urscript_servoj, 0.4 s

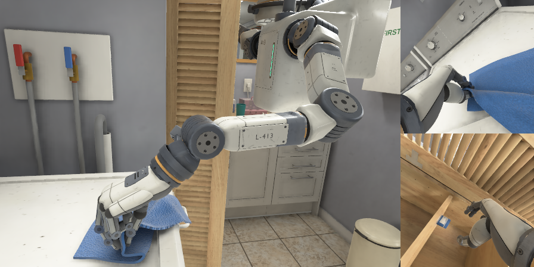R joints -19 121 -48 114 72 69 -75, 399 -345 1170, 99 -3 -12, 3 100 -1, 59, tips 15 10 124, 24 84 126, 6 83 125, -10 40 66, -22 39 59. L joints 19 49 -13 71 53 -43 -4, 524 419 971, 13 1 -99, -99 -5 -13, 0, tips 15 -38 126, 25 -51 126, 7 -51 126, -10 -43 56, -22 -42 51. Torso joints 739. Camera 471 789 1256, -19 -95 -26, -98 19 4
servoj([-0.3349, 2.1067, -0.8335, 1.9857, 1.2578, 1.2058, -1.3028]) # right
rq_move(99) # right
set_thumb([0.015, 0.010, 0.124]) # right
set_index([0.024, 0.084, 0.126]) # right
set_middle([0.006, 0.083, 0.125]) # right
set_ring([-0.010, 0.040, 0.066]) # right
set_little([-0.022, 0.039, 0.059]) # right
servoj([0.3377, 0.8568, -0.2322, 1.2455, 0.9297, -0.7457, -0.0684]) # left
rq_move(255) # left
set_thumb([0.015, -0.038, 0.126]) # left
set_index([0.025, -0.051, 0.126]) # left
set_middle([0.007, -0.051, 0.126]) # left
set_ring([-0.010, -0.043, 0.056]) # left
set_little([-0.022, -0.042, 0.051]) # left
set_torso([0.739])

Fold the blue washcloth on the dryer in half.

rq_move(98) # right
set_thumb([0.015, 0.009, 0.125]) # right
set_index([0.024, 0.083, 0.126]) # right
set_middle([0.006, 0.084, 0.125]) # right
set_little([-0.021, 0.039, 0.059]) # right
servoj([0.3859, 0.8340, -0.2515, 1.2150, 0.8804, -0.7886, -0.0218]) # left
set_thumb([0.016, -0.055, 0.120]) # left
set_index([0.022, -0.043, 0.122]) # left
set_middle([0.006, -0.045, 0.123]) # left
set_ring([-0.011, -0.043, 0.056]) # left
